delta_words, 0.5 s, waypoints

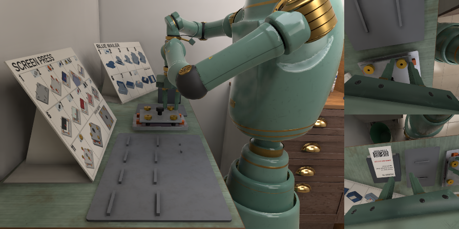R 8 172 1177, 0 100 0, 19 0 -98, 40. L 8 277 956, 0 100 0, 95 0 -33, 36. Base. Camera 334, 2 31 95, 100 -5 0

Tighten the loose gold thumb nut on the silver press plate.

R right 0 L down 1 away 1 ccw 19 B500500500
